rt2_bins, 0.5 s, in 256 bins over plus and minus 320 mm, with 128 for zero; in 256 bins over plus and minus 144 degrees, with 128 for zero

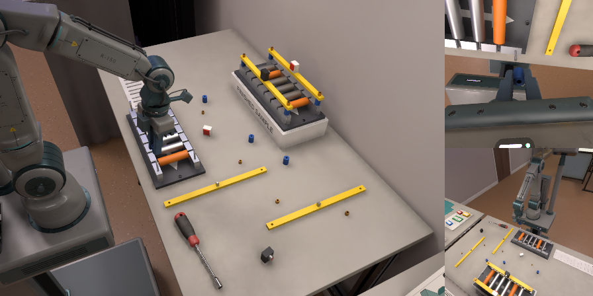R 346 -11 148, -16 -5 -99, 23 -97 1, 17. Base. Camera 234 -697 843, 29 63 -72, 91 -41 1

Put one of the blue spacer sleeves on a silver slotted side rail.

0 127 129 124 128 128 128 255 128 128 128
